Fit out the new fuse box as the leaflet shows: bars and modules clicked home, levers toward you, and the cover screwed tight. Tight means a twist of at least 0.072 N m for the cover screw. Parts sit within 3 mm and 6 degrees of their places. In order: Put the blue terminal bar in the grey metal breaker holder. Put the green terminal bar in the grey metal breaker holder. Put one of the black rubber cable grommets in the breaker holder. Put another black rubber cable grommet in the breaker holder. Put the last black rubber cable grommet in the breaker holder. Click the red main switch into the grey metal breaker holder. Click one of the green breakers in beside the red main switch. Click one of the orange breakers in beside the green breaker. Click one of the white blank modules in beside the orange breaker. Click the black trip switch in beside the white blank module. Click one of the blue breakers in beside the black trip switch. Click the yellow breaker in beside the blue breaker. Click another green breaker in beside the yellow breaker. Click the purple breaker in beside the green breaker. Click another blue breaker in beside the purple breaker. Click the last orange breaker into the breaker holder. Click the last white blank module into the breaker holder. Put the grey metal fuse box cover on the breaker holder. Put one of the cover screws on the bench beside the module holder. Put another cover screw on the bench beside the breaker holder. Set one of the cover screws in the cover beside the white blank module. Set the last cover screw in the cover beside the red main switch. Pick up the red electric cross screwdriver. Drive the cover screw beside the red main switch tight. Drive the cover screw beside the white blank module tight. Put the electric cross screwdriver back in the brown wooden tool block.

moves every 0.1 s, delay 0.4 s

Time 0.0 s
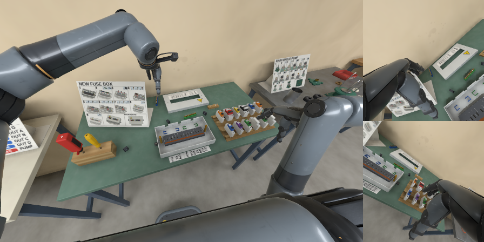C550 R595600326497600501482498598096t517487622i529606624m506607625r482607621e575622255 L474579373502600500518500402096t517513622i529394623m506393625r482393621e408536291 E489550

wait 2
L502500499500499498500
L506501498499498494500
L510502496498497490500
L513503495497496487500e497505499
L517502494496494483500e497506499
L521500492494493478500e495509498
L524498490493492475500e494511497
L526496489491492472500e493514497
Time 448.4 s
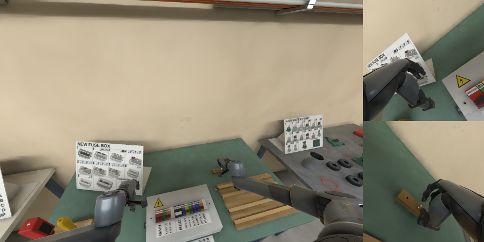C535 R573685377514598514482488598007t517530608i525563609m506544575r487540567e607595282 L448649315501600500522500402070t517496624i528410625m506410625r484410621e379580241 E486534

R501504500
R501504500
hold
hold
hold
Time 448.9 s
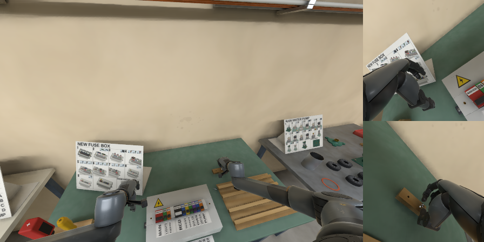C535 R574688378514598514482488598007t517530608i525563609m506544575r487540567e605597281 L448649315501600500522500402070t517496624i528410625m506410625r484410621e379580241 E486534

R500500501
R500501501
hold
R500501501t500499500
hold
Rt500499500
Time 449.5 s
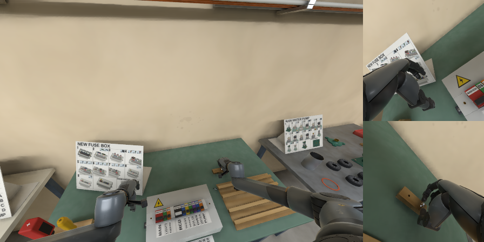C534 R574688378514598514482488598007t517530608i525563609m506544575r487540567e605597282 L448649315501600500522500402070t517496624i528410625m506410625r484410621e379580241 E486534

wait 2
Rt500504500i500495500
hold
Rt500504500i500495500
Rt500503500i499495500
Ri499495500
Rt500502500i499495500
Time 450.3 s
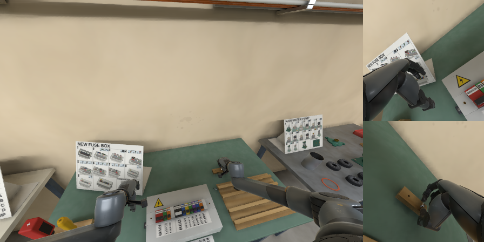C534 R574689378514598514482488598005t517531607i525561609m506544575r487540567e605598282 L448649315501600500522500402070t517496624i528410625m506410625r484410621e379580241 E486534

Rt500499500i500499499
Rt501502499i500498498m500500498r500500498
Rt501503498i500497497m500500497r500500497
Rm500500497r500500497
Rt501504499i500496499m500500497r500500497
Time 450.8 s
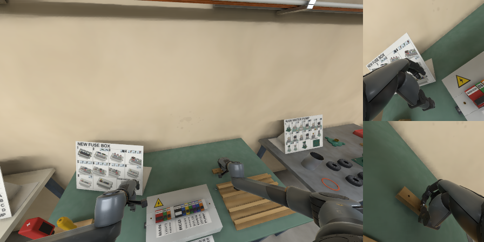C534 R574689378514598514482488598000t517534608i525555609m506544575r487540567e605598282 L448649315501600500522500402070t517496624i528410625m506410625r484410621e379580241 E486534

Rm500500497r500500497
Rm500500497r500500497
Rt501504498i500496498m500500497r500500497
Rm500500497r500500497
Rm500500497
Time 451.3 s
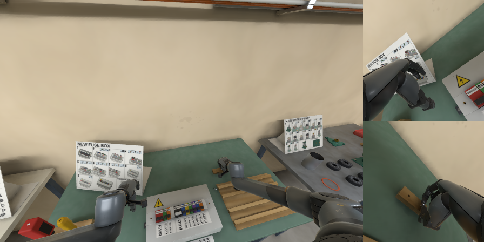C535 R574689378514598514482488598000t517535607i525554608m506544571r487540563e605598282 L448649315501600500522500402070t517496624i528410625m506410625r484410621e379580241 E486534

Rm500500497r500501498
hold
Rt500502500i500497499m500501498r500501499
Rt500501500i500498499m500500501r500501501
Rm500500502r500500502
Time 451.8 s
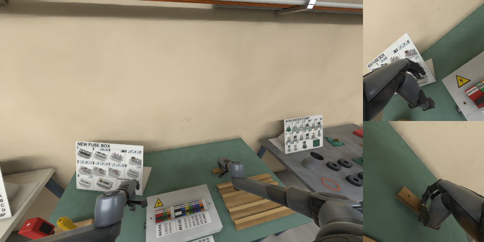C535 R574689378514598514482488598000t517535607i525554609m506544566r487540558e605598282 L448649315501600500522500402070t517496624i528410625m506410625r484410621e379580241 E486534

Rm500500503r500500503
Rm500500503
hold
R500499499
R500498499
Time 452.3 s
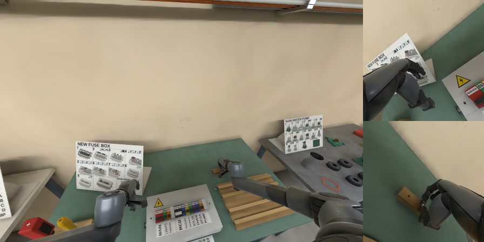C535 R574689378514598514482488598000t517535607i525554609m506544566r487542559e605598282 L448649315501600500522500402070t517496624i528410625m506410625r484410621e379580241 E486534

R500497500
R500496500
R500496500
hold
hold
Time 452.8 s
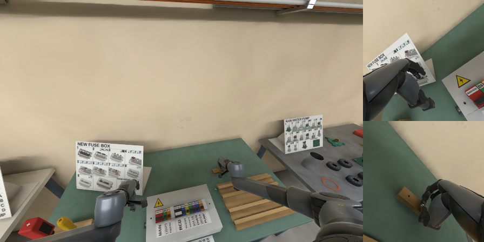C535 R574688378514598514482488598000t517535607i525554609m506544568r487542560e605597282 L448649315501600500522500402070t517496624i528410625m506410625r484410621e379580241 E486534

hold
R500499500
R500498500
R500498500
R500498500
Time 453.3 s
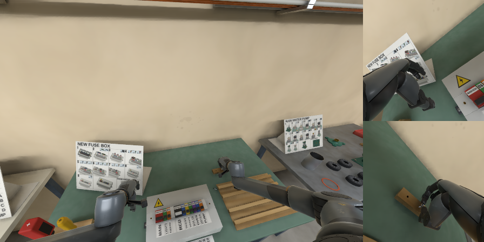C535 R574687378514598514482488598000t517535607i525554609m506544568r487542560e606596282 L448649315501600500522500402070t517496624i528410625m506410625r484410621e379580241 E486534

R500498500e501496502
R500498500e501496502
Re501498501
hold
hold
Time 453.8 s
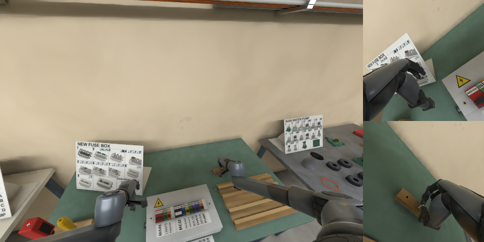C535 R574686378514598514482488598000t517535607i525554609m506544568r487542560e606595282 L448649315501600500522500402070t517496624i528410625m506410625r484410621e379580241 E486534

hold
hold
hold
hold
hold
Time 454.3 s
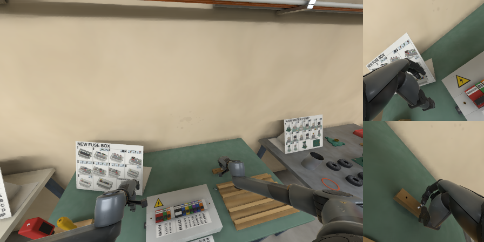C535 R574686378514598514482488598000t517535607i525554609m506544568r487542560e606595282 L448649315501600500522500402070t517496624i528410625m506410625r484410621e379580241 E486534

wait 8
Rt501503499i500498500
hold
hold
hold
hold
hold
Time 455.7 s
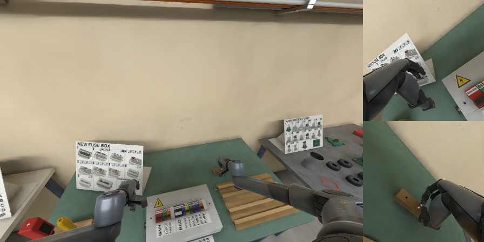C535 R574686378514598514482488598000t517535607i525554609m506544568r487542560e606595282 L448649315501600500522500402070t517496624i528410625m506410625r484410621e379580241 E486534

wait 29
Rt501502500i500497498
hold
hold
hold
Ri500498500
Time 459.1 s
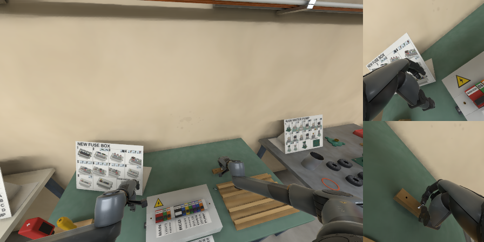C535 R574686378514598514482488598000t517535607i525554610m506544568r487542560e606595282 L448649315501600500522500402070t517496624i528410625m506410625r484410621e379580241 E486534

hold
Rt500501500
Rt500502499
hold
Ri500499499
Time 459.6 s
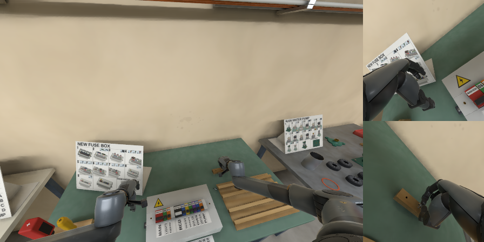C535 R574686378514598514482488598000t518537607i524551608m506544568r487542560e606595282 L448649315501600500522500402070t517496624i528410625m506410625r484410621e379580241 E486534

hold
hold
Ri500499500
hold
hold
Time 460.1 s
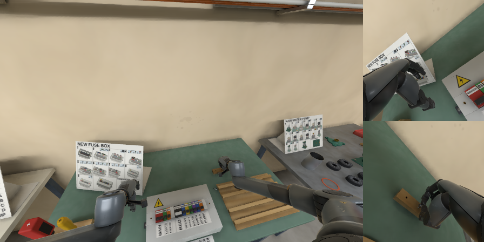C535 R574686378514598514482488598000t517538607i524550608m506544568r487542560e606595282 L448649315501600500522500402070t517496624i528410625m506410625r484410621e379580241 E486534

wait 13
Rr500500501
Rt500499500i500502500m500500502r500499502
Rt500495501i501509501m500500505r500499504
Rt500492501i501512501m500500506r500499505
Ri501510501
hold
Ri500502500r500500501
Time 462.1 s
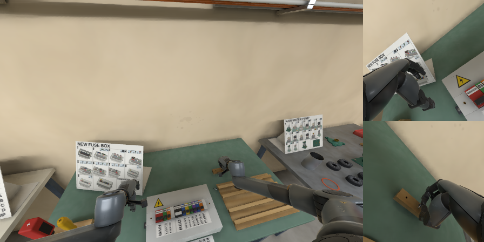C535 R574686378514598514482488598000t517537607i524552608m506544570r487541563e606595282 L448649315501600500522500402070t517496624i528410625m506410625r484410621e379580241 E486534

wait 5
R500501500
R500502500
R500503500
R500504499
R499504499
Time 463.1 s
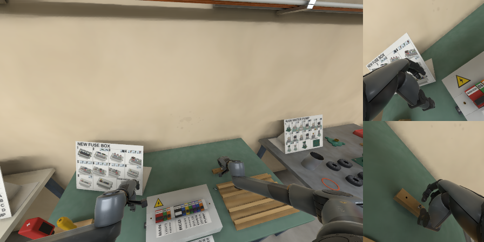C535 R574686378514598514482488598007t517530608i525563609m506544575r487540567e606595282 L448649315501600500522500402070t517496624i528410625m506410625r484410621e379580241 E486534

R499504500
R500503500
R500503500
hold
hold
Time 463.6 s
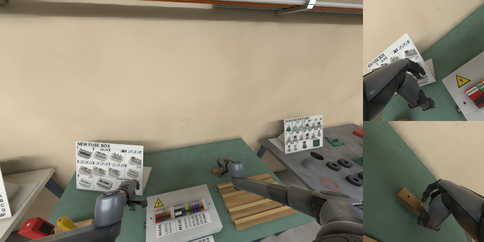C535 R574688378514598514482488598007t517530608i525563609m506544575r487540567e605597282 L448649315501600500522500402070t517496624i528410625m506410625r484410621e379580241 E486534

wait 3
R500502500
R500503500t500499501
hold
hold
R500501500
R499500500
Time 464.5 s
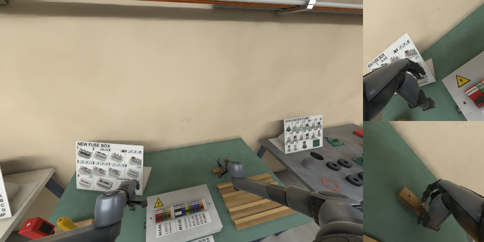C534 R574689378514598514482488598007t517530607i525563609m506544575r487540567e605597283 L448649315501600501522500402070t517496624i528410625m506410625r484410621e379580241 E486534

R499500499
Rt501499501
R499501499
R499502499
hold
hold
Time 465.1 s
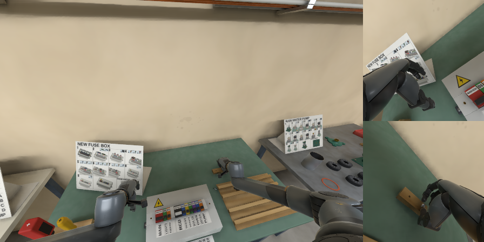C535 R573689378514598514482488598007t517530608i525563609m506544575r487540567e605597282 L448649315501600500522500402070t517496624i528410625m506410625r484410621e379580241 E486534

Rt501501501i500497500
Rt500504500i499495500
hold
R500502501i499495500
Rt500502500i499495500
Rt500502501i499495500
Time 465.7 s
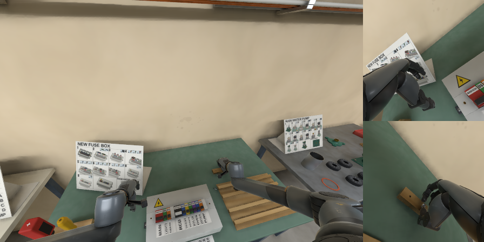C534 R573689378514598514482488598005t517531607i525561609m506544575r487540567e605597282 L448649315501600501522500402070t517496624i528410625m506410625r484410621e379580241 E486534

Rt500498500i500499500
Rt501500499i500499498m500500499r500500499
Rt501501499i500499499m500500497r500500497
Rt501503499i500498499
R500500500t501502500m500500497r500500497
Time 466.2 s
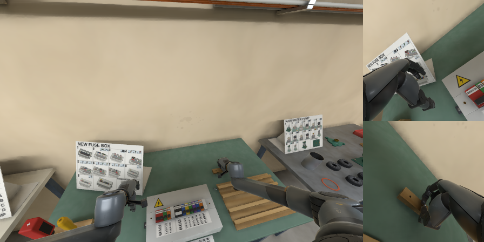C534 R573689378514598514482488598000t517534608i525554609m506544575r487540567e605597282 L448649315501600501522500402070t517496624i528410625m506410625r484410621e379580241 E486534

Rm500500497r500500498
Rr500501498
hold
hold
hold
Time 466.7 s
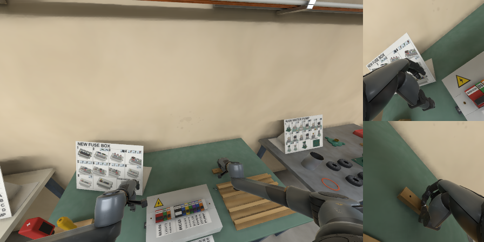C534 R573689378514598514482488598000t517535607i525554608m506544571r487540563e605597282 L448649315501600500522500402070t517496624i528410625m506410625r484410621e379580241 E486534

hold
hold
hold
hold
hold
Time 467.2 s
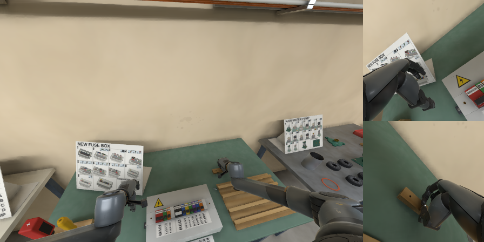C534 R573689378514598514482488598000t517534607i525554608m506544569r487541562e605597282 L448649315501600500522500402070t517496624i528410625m506410625r484410621e379580241 E486534

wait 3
R500499500
R500498500t500501500
R501497500
R501496500
R500495500i500499500m500500501
R500496501r500500501
R501496501
R501497500
hold
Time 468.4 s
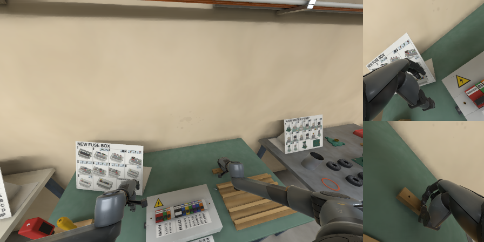C535 R573687378514598514482488598000t517534607i525554608m506544569r487541562e606596282 L448649315501600500522500402070t517496624i528410625m506410625r484410621e379580241 E486534

hold
hold
hold
hold
hold
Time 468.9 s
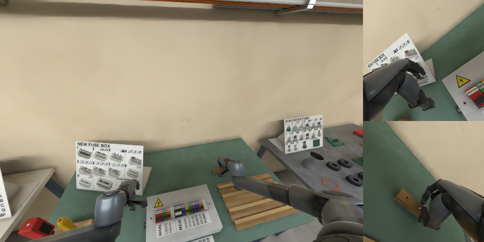C535 R574686378514598514482488598000t517534607i525554609m506544570r487541563e606595282 L448649315501600500522500402070t517496624i528410625m506410625r484410621e379580241 E486534

hold
hold
hold
hold
hold
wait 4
